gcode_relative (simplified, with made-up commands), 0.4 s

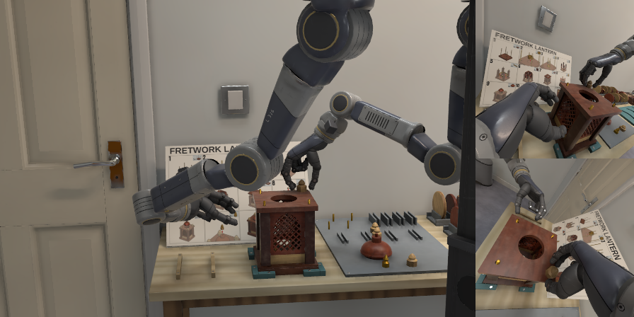R 485 -44 188, 0 -1 -100, 75 66 -1, 34, tips 15 23 124, 24 72 125, 6 71 125, -10 41 65, -21 39 59. L 502 165 144, -35 -80 -49, -84 51 -22, 51, tips 15 -14 125, 24 -80 126, 6 -80 126, -10 -40 66, -21 -39 59. Base. Camera -661 887 581, 82 -53 -21, -54 -84 -3

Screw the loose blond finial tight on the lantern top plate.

T1 G91 G1 X1.0 Y-0.3 Z0.5 A0.4 B0.0 C45.3 S33.9
T1 M100 (ring) 0.0 -1.0 1.1
T2 G91 G1 X0.0 Y0.0 Z0.0 A0.0 B0.0 C0.0 S51.4
